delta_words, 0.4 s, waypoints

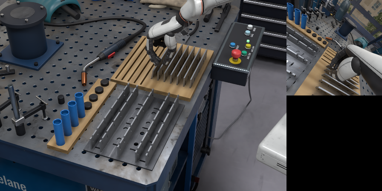R 70 1022 1464, 2 100 -2, -93 3 36, 10, tips 21 51 177, 34 82 178, 9 82 178, -14 57 94, -31 55 84. Base. Camera 1129, 0 63 77, 100 0 0

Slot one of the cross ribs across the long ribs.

R right 15 down 13 away 131 tipright 1 close 1t500500500i500499500m500501500r500500500l501500500 B500500500
